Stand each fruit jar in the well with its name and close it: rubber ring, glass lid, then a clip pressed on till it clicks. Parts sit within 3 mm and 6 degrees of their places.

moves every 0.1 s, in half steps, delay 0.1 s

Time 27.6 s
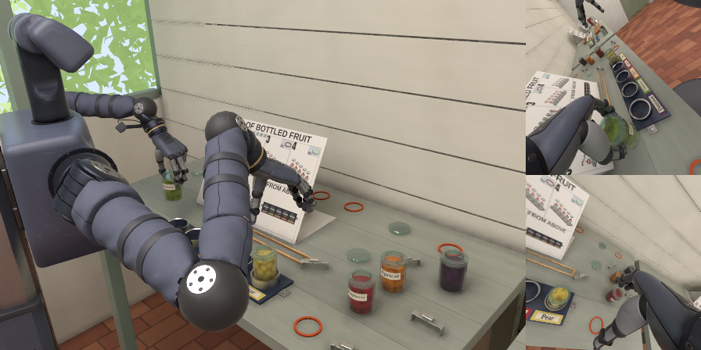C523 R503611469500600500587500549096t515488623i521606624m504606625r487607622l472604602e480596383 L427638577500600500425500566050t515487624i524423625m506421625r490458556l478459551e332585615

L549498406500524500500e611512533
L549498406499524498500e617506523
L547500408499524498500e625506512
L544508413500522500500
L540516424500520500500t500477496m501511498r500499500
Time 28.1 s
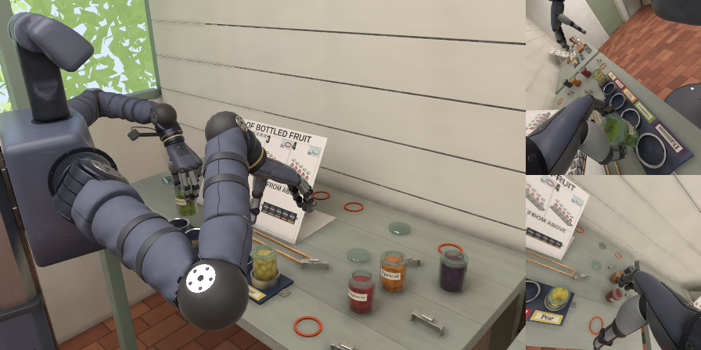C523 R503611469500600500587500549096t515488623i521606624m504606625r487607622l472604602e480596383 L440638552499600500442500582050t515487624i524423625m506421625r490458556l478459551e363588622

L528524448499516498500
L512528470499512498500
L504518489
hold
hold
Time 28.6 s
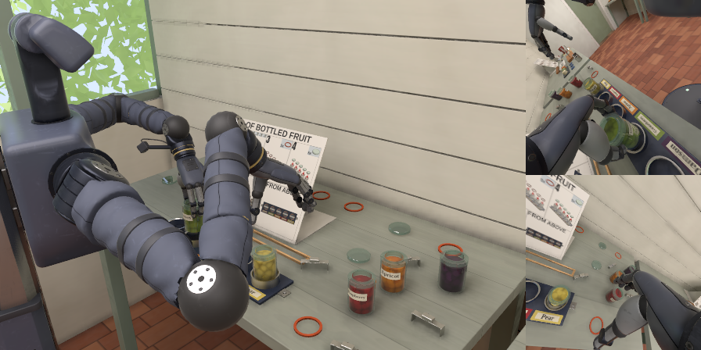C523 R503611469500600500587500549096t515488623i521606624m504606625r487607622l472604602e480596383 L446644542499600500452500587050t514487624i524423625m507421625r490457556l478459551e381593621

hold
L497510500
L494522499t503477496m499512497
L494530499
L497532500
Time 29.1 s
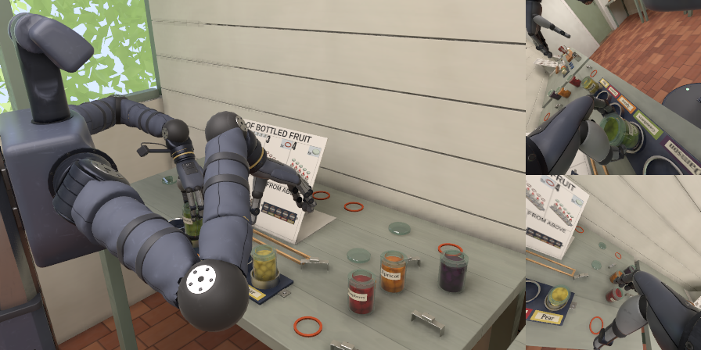C523 R503611469500600500587500549096t515488623i521606624m504606625r487607622l472604602e480596383 L445647542500600500451500587050t514487624i524423625m507421625r490457556l478459551e381594621

L500528500
L500520500t501483498i499509499m500509498
L499510498t500494500i500503500m500503500
Lt500501500i500499500m500499500
Lt500502500i500498500m500498500
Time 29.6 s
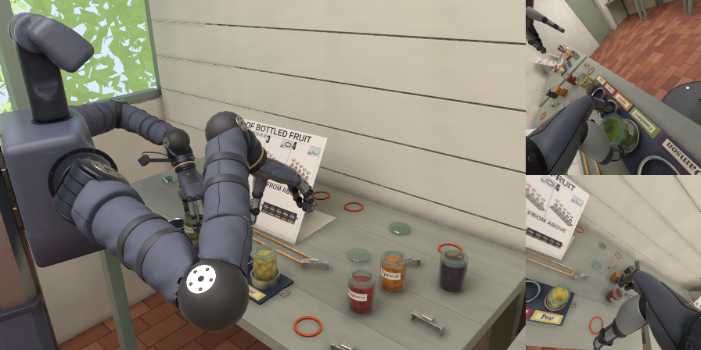C523 R503611469500600500587500549096t515488623i521606624m504606625r487607622l472604602e480596383 L445653542500600500451500587052t514488624i524422625m507421625r490457556l478459551e380597621

Lt500503500i500497500m500497500
Lt500503500i500496500m500496500
Lt500506500i500492500m500494500r500502503l500500503
Lt501503500m500495500r500503504l500501503
Lr500502506l501502506
Ll500501503
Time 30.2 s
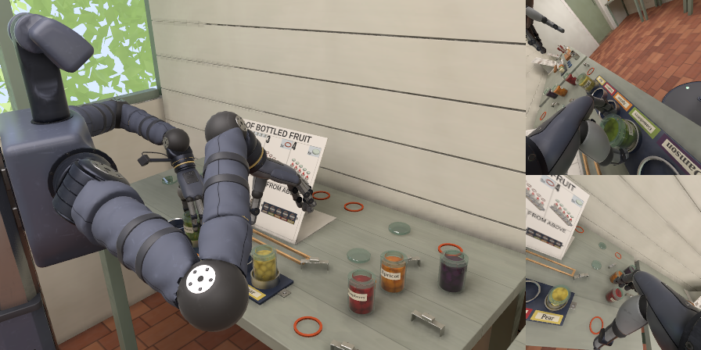C523 R503611469500600500587500549096t515488623i521606624m504606625r487607622l472604602e480596383 L445653542500600500451500587066t515494624i524413625m507413625r490460559l478459553e381597621

hold
Lr500500502l500500502
Lr500500502
Lr500500502
Lr500500502l501500502
hold
Rr500499500
Ri501500500m501500500r500480501l501492504 Ll500501501
Ri502500500m502500500r501448487l503463506
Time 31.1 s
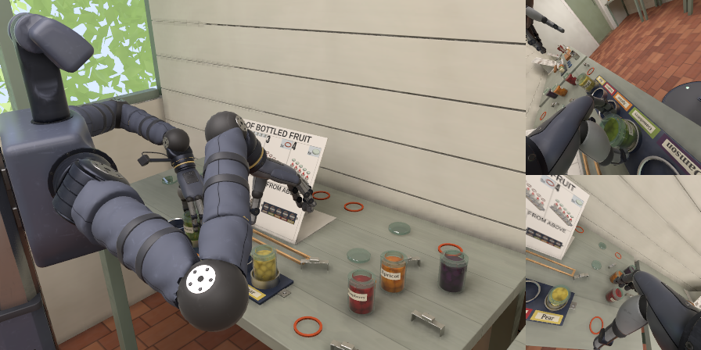C523 R503611469500600500587500549096t515488623i521606624m504606625r487606622l472604602e480596383 L445653542500600500451500587067t515494624i524413625m507413625r490460566l479460559e381597621

Ri502500500r502437457l507439486
Rr502458447l506446460
Rr502486461l505473456
Rr501499487l501496474
Rr500500498l500500491
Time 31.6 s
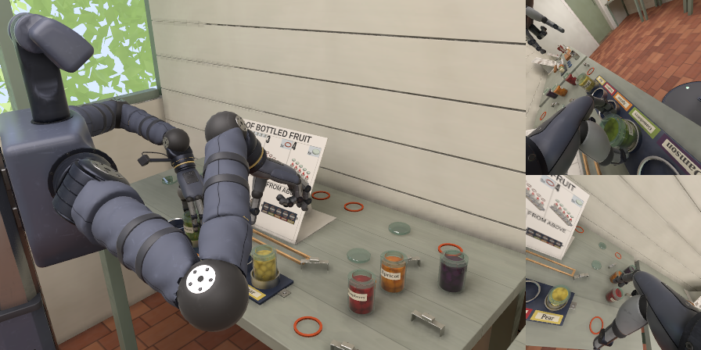C523 R503611469500600500587500549096t515488623i523606624m506606625r490540571l479538572e480596383 L445653542500600500451500587067t515494624i524413625m507413625r490460566l479461560e381597621

R500504500t500504501i501493501m500496500r500500497l500501494 L500496500
R504528499500492500500t500512501i501492501m500488500 L500472500e502478503
R512556499500486500500i500493501 L500446500500498500500e501466504
R532576495500480500500t500506500i500495500m500495500 L500426503500488500500
R558580493500474500500t500502500i500498500m500499500 L496418508500476500500
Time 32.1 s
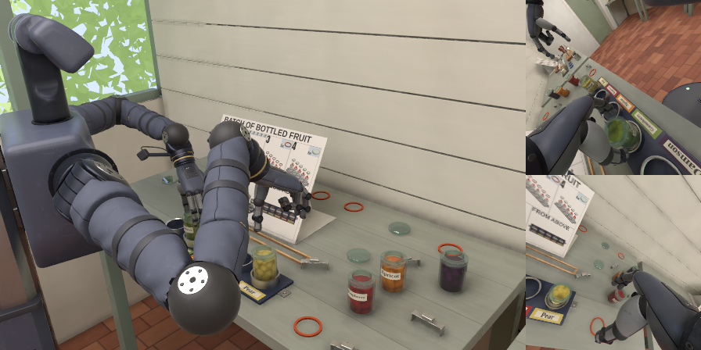C523 R504617469500600500585500553084t515498624i524598625m506596625r490540567l479539560e476595380 L445647542500600500451500587067t515494624i524413625m507413625r490460566l479461560e381593621

R584566491502472499500t500511501i500493500m500494500r500500498l500500499 L492418519498466501500
R601546490502472499500t500501500i500499500m500498500r500500499l500499500 L488424530498464501500
R610526488502472499500 L482434542501464502500
R611516490502472499500r500500501l500500501 L475442552501464502500
R604522490502472499500 L472452562500462500500
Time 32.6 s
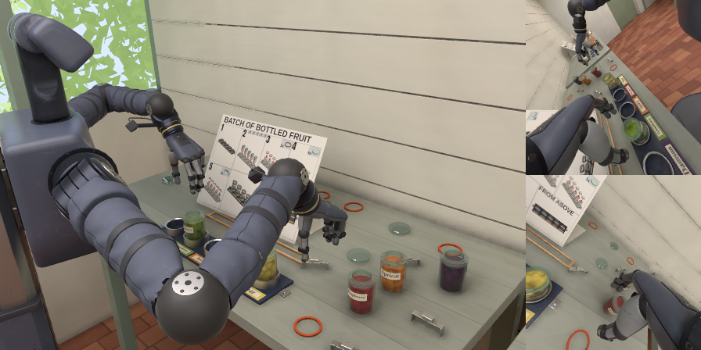C523 R526633467499600500569501573075t515502625i524593626m506593625r490540565l478539559e474598379 L442627548500600500428500569067t515494624i524413625m507413625r490460566l479461560e370584622

R588536493500474497500 L470462569500462500500
R556544494500480497500 L467472571501464502500
R526544498499488498500 L466480574501464502500
R506526498499494498500 L465486575500464500500
R500508500 L463488577500462500500
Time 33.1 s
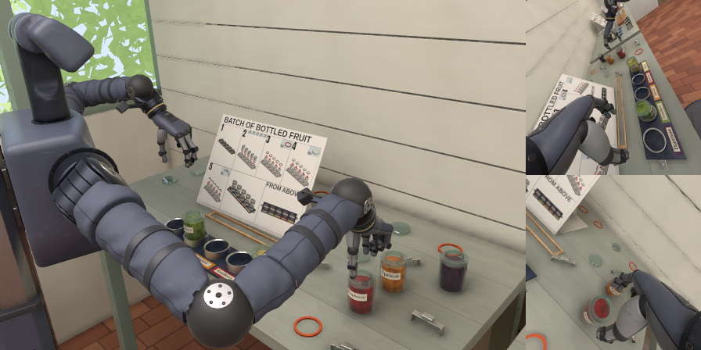C523 R546642466500600500552500585078t515500624i524594626m506594625r490540566l478539560e481608388 L434617566500600500408500540067t515494624i524413625m507413625r490460566l479461560e346582620

L463494577501462502500
L466498577501464502500
R500500500 L466502577500464500500
L465504575500462500500
Re501500502 L465506575501462502500e449510466
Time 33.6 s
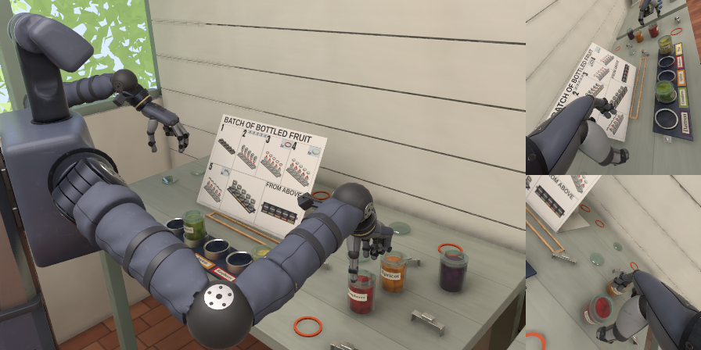C523 R546643466500600500552500586078t515500624i524594626m506594625r490540566l478539560e481608388 L424616587500600499400500507067t515494624i524413625m507413625r490460566l479461560e324583610

L466508577501464502500e458512469
L468514576501464502500e461508469
L466520574501464502500e465502471
L467524571502462499500e470500470
L466530570502462499500e474500472
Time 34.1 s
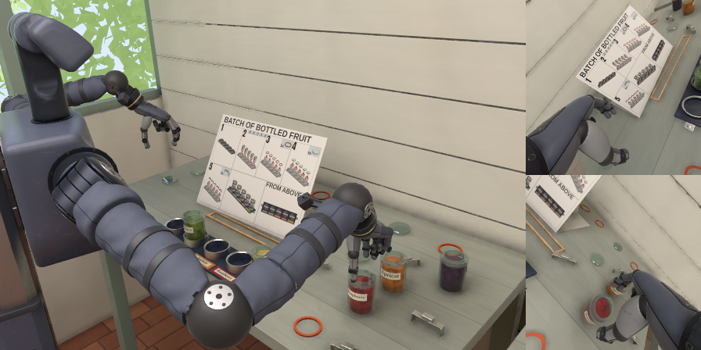C523 R546643466500600500552500586078t515500624i524594626m506594625r490540566l478539560e481608388 L414619607499600499404499472067t515494624i524413625m507413625r490460566l479461560e312585601

L469538567501464502500e478498482
L472548562501464502500e486496488
Re498500501 L478558553500462500500e490496490
L479566544502462499500e498494497
Re502492499 L483572533503464500500e502498503
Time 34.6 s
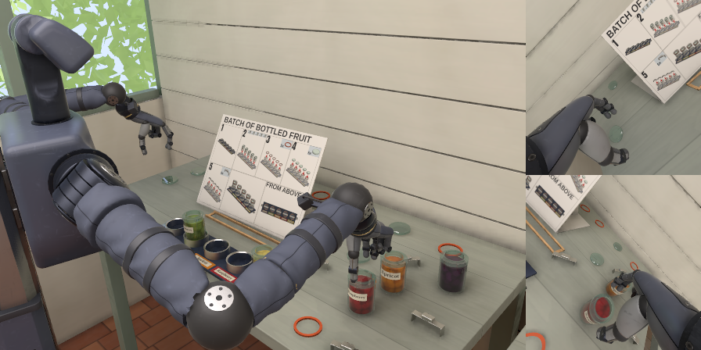C523 R546643466500600500552500586078t515500624i524594626m506594625r490540566l478539560e481609388 L406630624500600499420499441067t515494624i524413625m507413625r490460566l479461560e307585596

L489574521501466502500
L497564512500470500500
L496550505502478499500
L498526501502488499500
hold
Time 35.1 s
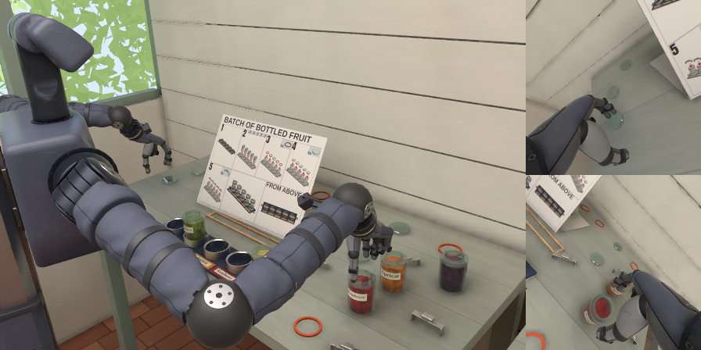C523 R546643466500600500552500586078t515500624i524594626m506594625r490540566l478539560e481608388 L403648630500600499440500420067t515494624i524413625m507413625r490460566l479461560e309584599

hold
hold
R500514500
R500530500501500502500
R500542500
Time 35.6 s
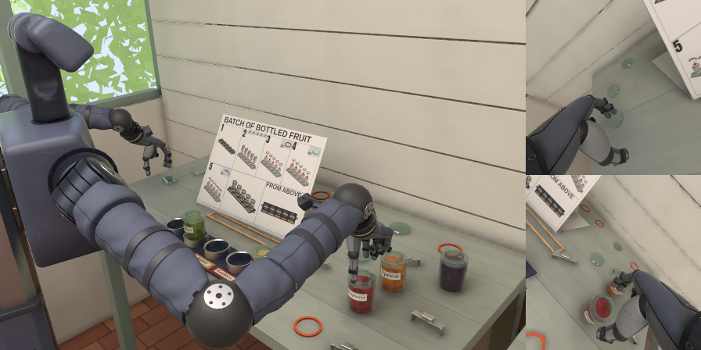C523 R546644466500600500552500586078t515500624i524594626m506594625r490540566l478539560e480608388 L403649630500600500441500419067t515494624i524413625m507413625r490460566l479461560e310584599

R500544500
R499540498
R499530498
R500516500
hold
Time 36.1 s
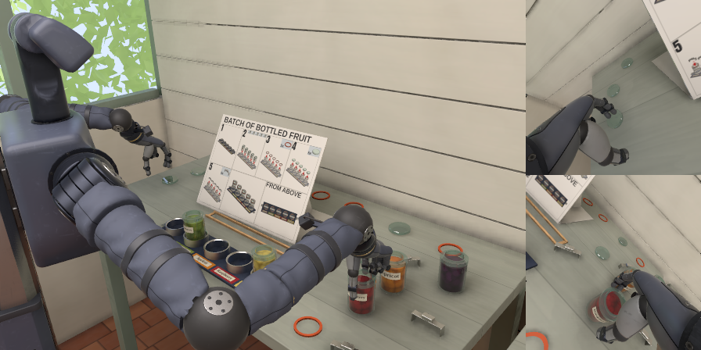C523 R546654465499600500552500586078t515500624i524594626m506594625r490540566l478539560e479611388 L403649630500600500441500419067t515494624i524413625m507413625r490460566l479461560e310584599

hold
Rt500505500i500496500m500496500
Rt500506500m500495500
Rt500506500i500496500
Rt500506500i500496500m501495500
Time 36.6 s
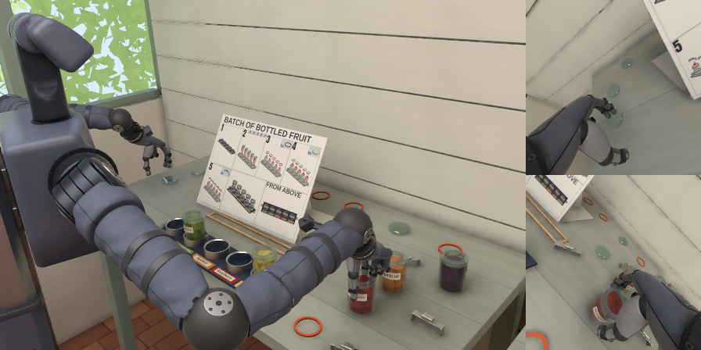C523 R546655465500600500552500586070t515505624i524590626m506590625r490540566l478539560e479611388 L403649630500600500441500419067t515494624i524413625m507413625r490460566l479461560e310584599

Rt500505500i500496500m501495500
Rt500505500i500496500m500495500
Rt500505500i500495500m500495500
Rt500504500i500495500m500495500
Rt500504500i500495500m500495500
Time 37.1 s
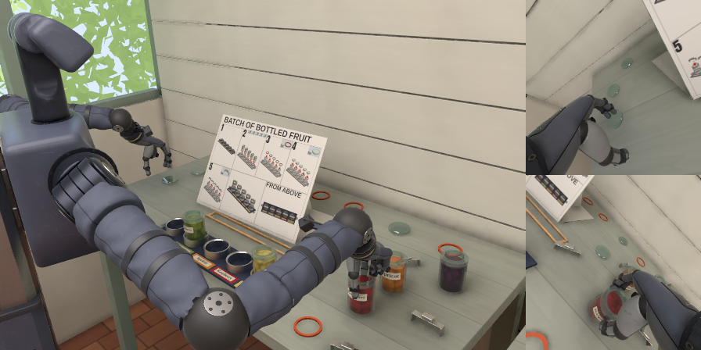C523 R546655465500600500552500586056t515512624i524584626m506583625r490540566l478539560e479611388 L403649630500600500441500419067t515494624i524413625m507413625r490460566l479461560e310584599

Rt500499500i500495500m500499500
Rt500503500i500498500m500498500
Rt500512499i499495500m500494499r500500498l501500498
Rt501521497i499492499m500490498r500500497
Rt501522497i499490499l501500497
Rt501523496i499488498m500488497r500500497
Rr500500497l501500497
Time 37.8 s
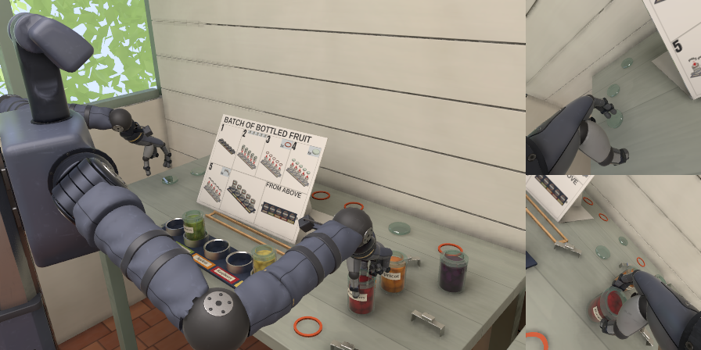C523 R546655465500600500552500586051t515515624i524581626m507580625r490540563l479539557e479611388 L403649630500600500441500419067t515494624i524413625m507413625r490460566l479461560e310584599

Rr500500497
Rt502522496r500500497l500500498
Ri499489499r500500497l500500498
R500496500
R500472500500498500500r500501498l500501498
R498444501500494500500
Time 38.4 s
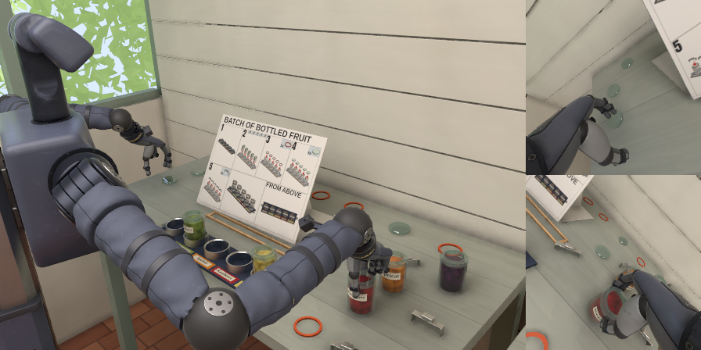C523 R546655465499600500552500586050t515515624i524581625m507580625r491540559l479539553e479611388 L403649630500600500441500419067t515494624i524413625m507413625r490460566l479461560e310584599

R494414505500490500500
R485398509500488500500r499501499l500501499
R469396519500486500500
R453410531500486500500
R435438543500486500500r500501499l500501499
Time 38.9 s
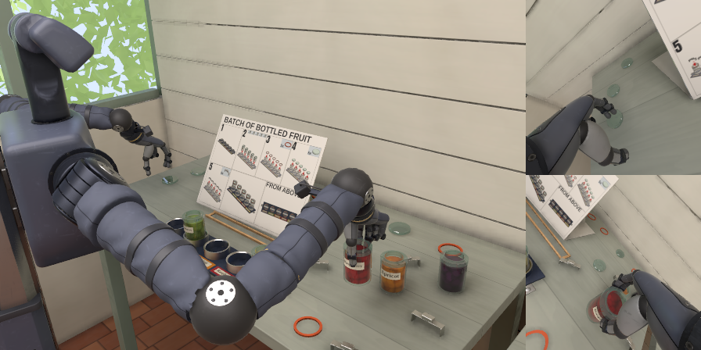C523 R542634467500600500544500590050t515515624i524581625m507580625r490541557l478541552e482606389 L403649630500600500441500419067t515494624i524413625m507413625r490460566l479461560e310584599

R419466553500486500500
R410486557500484500500
R409496558501484502500
R409498558501486502500
R409500558501486502500
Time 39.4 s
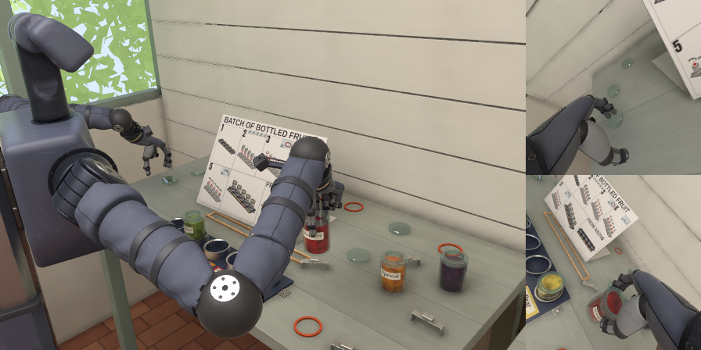C523 R521625481500600500531500595050t515515624i524581625m507580625r490542556l478542551e484606391 L403649630500600500441500419067t515494624i524413625m507413625r490460566l479461560e310584599

R410498560500486500500
R410498560500486500500
R407498560501486502500
R409500558501484502500
R414512556500484500500
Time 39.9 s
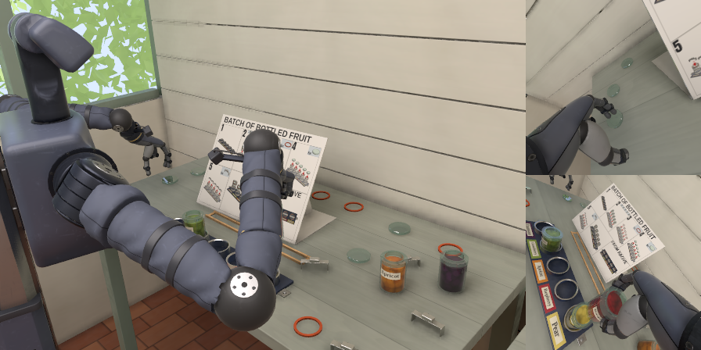C523 R496625497500600500518500598050t515515624i524581625m507580625r490542556l478542551e489612401 L403649630500600500441500419067t515494624i524413625m507413625r490460566l479461560e310584599

R422532550500486500500
R443558537501486502500
R466574521501486502500
R485568507500490500500
R496550501500494500500
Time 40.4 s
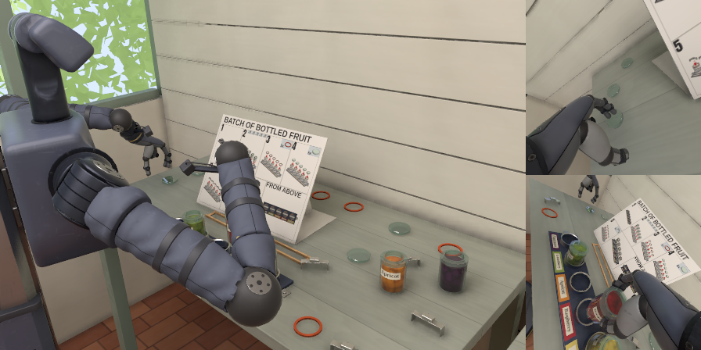C523 R478637508500600500504500600050t516515624i524581625m507580625r490542556l478542551e490621412 L403649630500600500441500419067t515494624i524413625m507413625r490460566l479461560e310584599

R499526498
hold
R498498501
hold
hold
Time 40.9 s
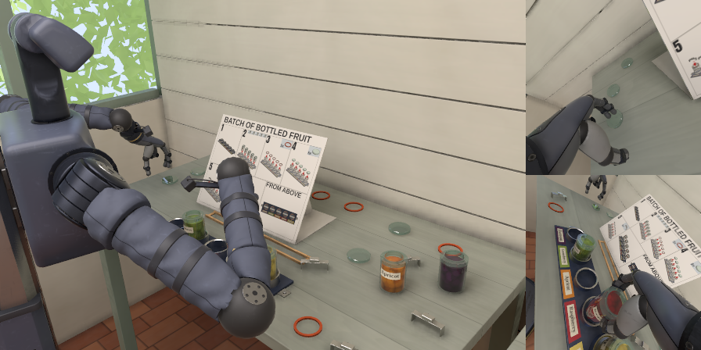C523 R477644508500600500502500600050t515515624i524581625m507580625r490542556l478542551e488624410 L403649630500600500441500419067t515494624i524413625m507413625r490460566l479461560e310584599

hold
R501510502
R502522503
R502532503
R501532502
